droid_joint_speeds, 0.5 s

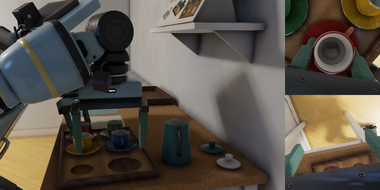R joints 154 88 -93 104 -82 115 -73, 392 -531 181, 0 0 -100, -100 0 0, 110. L joints 119 17 -86 140 63 -83 63, 321 -37 51, 24 -40 -88, -86 -50 0, 58. Torso joints 281. Base. Camera 352 -1037 378, 19 96 -20, 98 -20 0

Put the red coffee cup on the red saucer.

[0.00, 0.00, 0.00, 0.00, 0.00, 0.00, 0.00, 0.00, -0.02, 0.00, -0.02, 0.00, -0.03, 0.01, 0.00, 0.22, 0.000, 0.000, 0.000, 0.000]
